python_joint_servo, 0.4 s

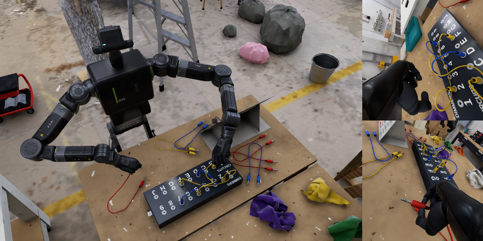R joints 57 60 -78 126 68 -47 15, 333 -122 126, -14 10 -99, 60 80 0, 3, tips 18 33 106, 18 58 108, 7 46 63, -10 43 56, -22 41 51. L joints 78 55 -78 85 99 -49 -61, 577 268 220, 41 10 -91, -25 97 0, 17, tips 17 -24 107, 17 -69 108, 6 -43 74, -10 -41 66, -22 -39 59. Torso joints 381. Base. Camera 1092 -207 1365, -57 28 -77, 47 88 -3
right.servo_j([0.994, 1.055, -1.364, 2.198, 1.183, -0.825, 0.255])
right.gripper.move(0.003)
right.move_thumb(0.018, 0.033, 0.106)
right.move_index(0.018, 0.058, 0.108)
right.move_middle(0.007, 0.046, 0.063)
right.move_ring(-0.010, 0.043, 0.056)
right.move_little(-0.022, 0.041, 0.051)
left.servo_j([1.354, 0.965, -1.369, 1.484, 1.720, -0.861, -1.060])
left.gripper.move(0.017)
left.move_thumb(0.017, -0.024, 0.107)
left.move_index(0.017, -0.069, 0.108)
left.move_middle(0.006, -0.043, 0.074)
left.move_ring(-0.010, -0.041, 0.066)
left.move_little(-0.022, -0.039, 0.059)
torso.move(0.381)
base.move(0.000, 0.000, 0.000)

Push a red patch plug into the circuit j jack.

right.servo_j([1.120, 0.994, -1.352, 2.167, 1.297, -0.924, -0.051])
right.gripper.move(0.000)
right.move_thumb(0.019, 0.046, 0.099)
right.move_index(0.021, 0.044, 0.100)
right.move_middle(0.007, 0.045, 0.063)
right.move_ring(-0.011, 0.042, 0.056)
right.move_little(-0.021, 0.041, 0.051)
left.servo_j([1.354, 0.966, -1.368, 1.486, 1.720, -0.861, -1.059])
left.move_index(0.017, -0.069, 0.107)
left.move_middle(0.006, -0.043, 0.075)
left.move_ring(-0.010, -0.041, 0.065)
